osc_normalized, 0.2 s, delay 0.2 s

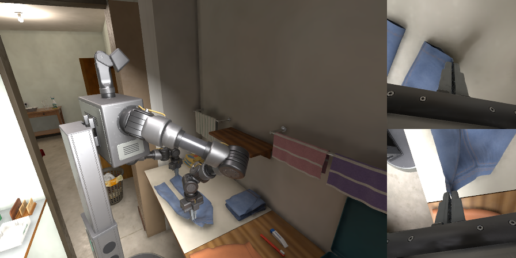R 250 -321 127, 5 1 -100, 98 -19 5, 3. L 505 160 53, 8 7 -99, 99 14 9, 3. Base. Camera -247 -925 874, 62 71 -33, 74 -67 -5

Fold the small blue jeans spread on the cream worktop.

[0.000, 0.000, 0.000, 0.000, 0.000, 0.000, 0.92, 0.098, 0.019, 0.015, -0.006, -0.019, -0.119, 1.00, 0.000, 0.000, 0.000]
